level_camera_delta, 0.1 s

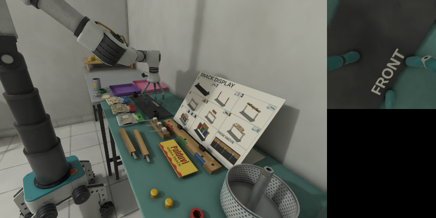R -50 420 935, 0 100 2, 88 -1 48, 84, tips 0 -48 200, 36 33 201, -32 37 200. Base. Camera 441, 2 45 89, 100 -4 0

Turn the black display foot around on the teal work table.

R495506495497499501515t500479499i503508496m502497500 B500500500
